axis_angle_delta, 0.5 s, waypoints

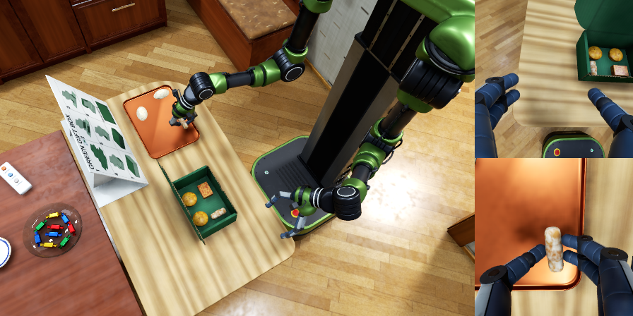R 528 -314 55, 1 -17 -98, -100 -4 0, 18, tips 0 -17 144, 12 18 146, -12 18 146. L 478 242 204, 64 -9 -76, -7 -100 6, 89, tips 0 54 146, 12 -53 147, -12 -52 147. Base. Camera 848 448 1319, -30 -36 -88, -85 53 7

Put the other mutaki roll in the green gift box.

right position: 0.3 0.8 4.1; gripper: 0.3; thumb: 0.0 0.5 -0.2; index: 0.0 -0.5 -0.2; middle: 0.0 -0.5 -0.1
left position: 0.0 0.0 0.0; gripper: 8.9; thumb: 0.0 0.0 0.0; index: 0.0 0.0 0.0; middle: 0.0 0.0 0.0
base: 0.0 0.0 0.0
